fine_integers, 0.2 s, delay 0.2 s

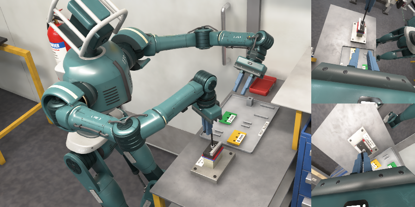R 482 -2 192, 0 0 -100, -87 49 0, 5. L 517 222 221, -19 -69 -70, -98 18 10, 24. Base. Camera 936 -938 1117, -46 65 -60, 86 49 -12
48208,-212,19247,15929,-27057,26,516,51720,22243,22140,15900,-18253,5572,2369,0,0,0

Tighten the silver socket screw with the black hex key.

47398,927,19137,2286,-31301,-8,65,51726,22227,22144,15903,-18255,5570,2369,-7,12,0
